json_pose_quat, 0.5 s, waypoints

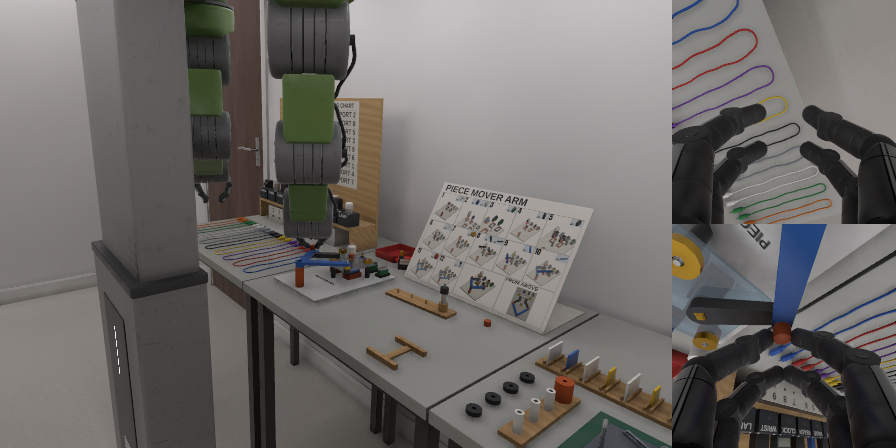R 417 275 95, 32 38 -87, -77 64 0, 12, tips 18 -15 146, 18 13 147, -18 5 146, -18 -7 146. L 236 550 194, 0 0 -100, -91 42 0, 30, tips 18 23 147, 18 -23 147, -18 -23 146, -18 23 147. Base. Camera -314 -778 480, 59 76 -25, 79 -61 2
{"right": {"position": [0.417, 0.275, 0.095], "rotation": [0.234, -0.410, 0.875, 0.108], "gripper": 0.012, "thumb": [0.018, -0.015, 0.146], "index": [0.018, 0.013, 0.147], "middle": [-0.018, 0.005, 0.146], "ring": [-0.018, -0.007, 0.146]}, "left": {"position": [0.236, 0.550, 0.194], "rotation": [0.000, 0.537, -0.844, -0.001], "gripper": 0.030, "thumb": [0.018, 0.023, 0.147], "index": [0.018, -0.023, 0.147], "middle": [-0.018, -0.023, 0.146], "ring": [-0.018, 0.023, 0.147]}, "base": [0.000, 0.000, 0.000]}

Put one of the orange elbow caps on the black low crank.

{"right": {"gripper": 0.025, "thumb": [0.018, -0.022, 0.146], "index": [0.018, 0.020, 0.147], "middle": [-0.018, 0.017, 0.146], "ring": [-0.018, -0.017, 0.146]}, "left": {"position": [0.236, 0.550, 0.195], "thumb": [0.018, 0.023, 0.146]}}
